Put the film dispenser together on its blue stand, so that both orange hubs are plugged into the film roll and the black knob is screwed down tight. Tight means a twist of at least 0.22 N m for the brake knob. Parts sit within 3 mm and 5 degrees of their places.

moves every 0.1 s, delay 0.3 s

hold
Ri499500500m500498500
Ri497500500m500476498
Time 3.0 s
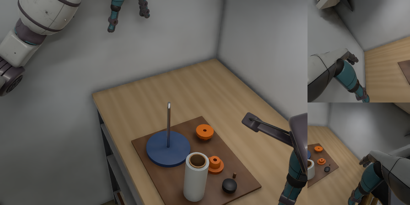C541 R569618327500600500571500570119t521487652i530630654m506630655e562616206 L482606472500600500429500430119t521513652i530370654m506370654e383631437

Ri494500500m501446482
Ri493500499m502433454
Rm502450448
Rm502478462
hold
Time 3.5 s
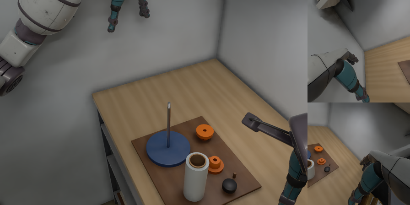C541 R569618327500600500571500570103t521486652i526629653m506590645e562616206 L482606472500600500429500430119t521513652i530370654m506370654e383631437

Rm501498492
Rm500499494
hold
R498502502501500501500
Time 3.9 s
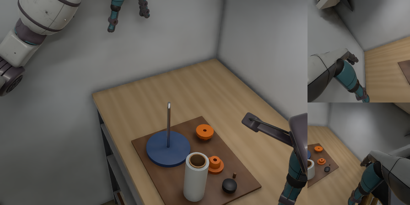C541 R568618327500600500571500570083t521486652i522625654m508555598e562616206 L482606472500600500429500430119t521513652i530370654m506370654e383631437

R494505504501500504500
R490508507502500506500e500501501
R486510510503500509500e500500501
R482512513504500511500e500501501
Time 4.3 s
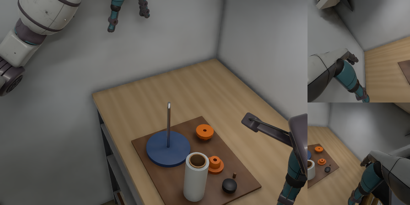C541 R568619327499600501571500570083t521486652i522625654m508554593e561616206 L482606472500600500429500430119t521513652i530370654m506370654e383631437

R477514515504501514500e500504502
R473515516505502517500e499505502
R469517517505503520500e499505501
R465518518505503523500e498507501
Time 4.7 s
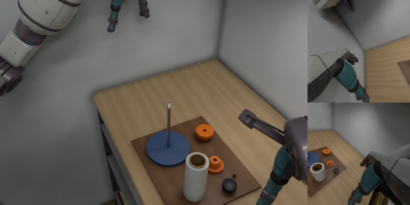C541 R561623332485599505571507570083t521486652i522625654m508554593e562617207 L482606472500600500429500430119t521513652i530370654m506370654e383631437

R461516519505505526500e498506502
R458514519504506529500e498506502
R455513519502508533500e499506502
R453510519501509536500e498508503
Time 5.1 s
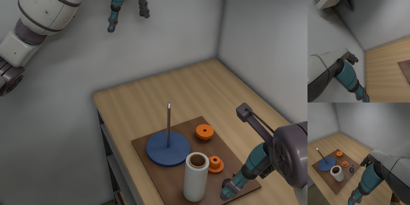C541 R543630341453587514569526567083t521486652i522625654m508554593e561620208 L482606472500600500429500430119t521513652i530370654m506370654e383630437

R454507519499511538500e498510503
R455503519497513541500e497510503
R458498521495515544500e497510503
R462491525495515544500e499507505
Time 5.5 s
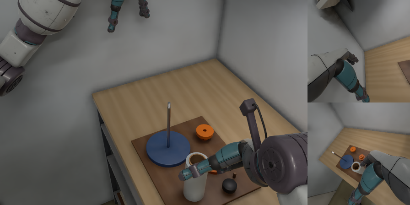C541 R522633350420555523556557560083t521486652i522625654m508554593e561623210 L482606472500600500429500430119t521513652i530370654m506370654e383631437

R468484527497514540500e501504507
R476477529500514534500e503500509
R484472529502513529500e505496510
R489469528504512526500e506494511
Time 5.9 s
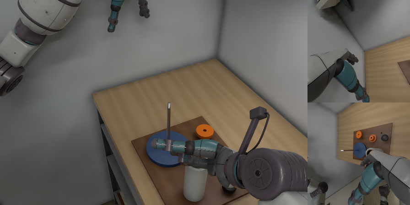C541 R506628361408502540523585547083t521486652i522625654m508554593e561626213 L482606472500600500429500430119t521513652i530370654m506370654e383631437

R493468527504513525500e506493511
R497469526503513526500e506492512
R502468525501514528500e507490513
R508468526497514532500e509486516
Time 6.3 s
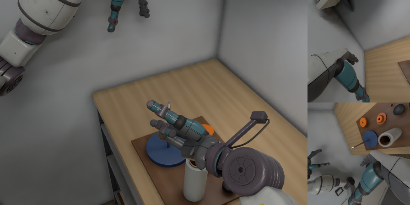C541 R501615372420471552500587549083t521486652i522625654m508554593e562625217 L482606472500600500429500430119t521513652i530370654m506370654e383631437

R512470526493512536500e510483518
R516473526490511538500e511480519
R518478525487510538500
R519485524486509537500
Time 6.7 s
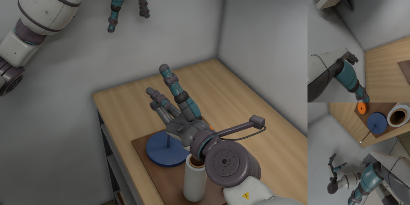C541 R505599385456441567468581550083t521486652i522625654m508554593e567619225 L482606472500600500429500430119t521513652i530370654m506370654e383630437

R520490523486509536500
R520496521485509535500
R520501519484510534500
R520506517484511533500
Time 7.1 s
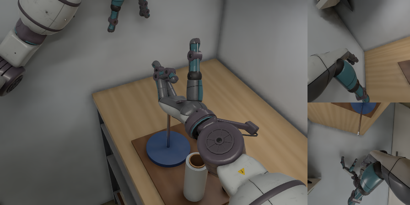C541 R515592396499442581434562543083t521486652i522625654m508554593e571611233 L482606472500600500429500430119t521513652i530370654m506370654e383631437

R519511514484511531500
R518514511484512530500e505473514
R517516507485513528500e504471513
R515518504485513526500e503471513
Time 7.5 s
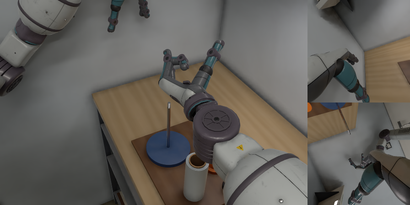C541 R524595403531465588418537543083t521486652i522625654m508554593e573603239 L482606472500600500429500430119t521513652i530370654m506370654e383631437

R514519501485513525500e503471511
R514520498486514524500e502472510
R513519495486515521500e501472510
R512519493487515519500e501473508
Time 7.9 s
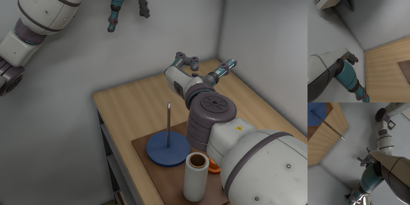C541 R532604405554501584416513553083t521486652i522625654m508554593e575592244 L482606472500600500429500430119t521513652i530370654m506370654e383630437

R511518491488515518500e500475508
R510517490489514516500e499477508
R509514488489514514500e499478506
R508513487490513513500e498480506
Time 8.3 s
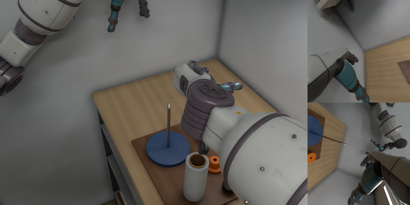C541 R538614402565533568427500569083t521486652i522625654m508554593e575582248 L482606472500600500429500430119t521513652i530370654m506370654e383630437

R507511488492512511500e499480503
R507511488493512509500e499485504
R506508489493511508500e499486503
R504507490494509507500e499487502
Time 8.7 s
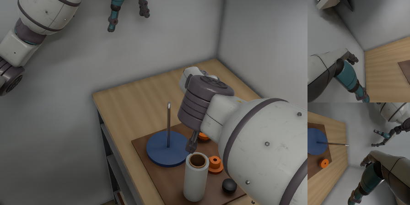C541 R542622396567557547444497583083t521486652i522625654m508554593e575572250 L482606472500600500429500430119t521513652i530370654m506370654e383631437

R503505491495507505500e498488504
R502506492496506504500e499491502
R503502495497505503500
R502499498498503502500
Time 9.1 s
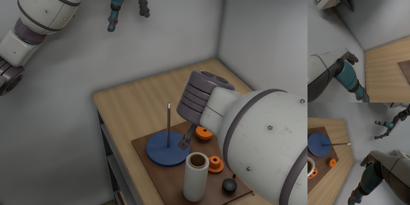C541 R544625390567567534456499590083t521486652i522625654m508554593e575567251 L482606472500600500429500430119t521513652i530370654m506370654e383631437

R500503498
hold
hold
R501501500500500501500i499500500
